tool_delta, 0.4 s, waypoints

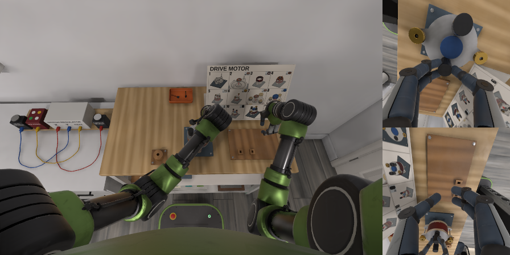R 321 715 380, 0 100 0, 22 0 -98, 20, tips 0 -19 145, 12 18 147, -12 18 146. L 73 762 393, 0 100 1, -25 -1 97, 16, tips 0 16 144, 12 -17 147, -12 -16 146. Base. Head 0 62. Camera 1755, 0 88 47, 100 0 0

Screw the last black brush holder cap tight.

R499500500500500500501t500499500i500500500m500500500 L500500500500500507485t500477488i500522491m500518493 B500500500
